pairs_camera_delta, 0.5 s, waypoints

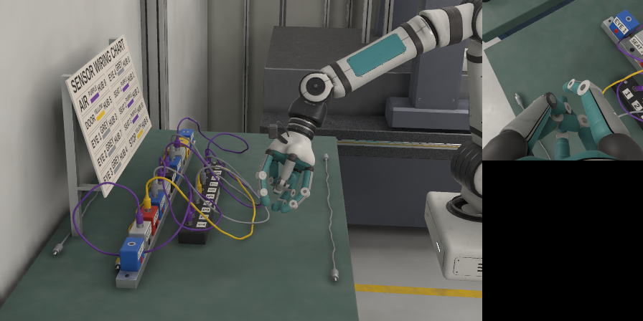R 66 85 1509, -36 91 -20, -9 18 98, 25, tips 0 23 110, 13 -4 147, -16 -18 82, -8 11 146, -24 -7 147. Base. Camera 738, 2 -94 -35

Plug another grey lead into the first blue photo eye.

position x=+79 y=+33 z=+0 rotation rx=-18.0 ry=+22.2 rz=-17.7 grip=+2 thumb thumb_x=+0 thumb_y=+5 thumb_z=-9 index index_x=+0 index_y=+0 index_z=+0 middle middle_x=+3 middle_y=+2 middle_z=+12 ring ring_x=+1 ring_y=+1 ring_z=+0 little little_x=+0 little_y=+0 little_z=+0
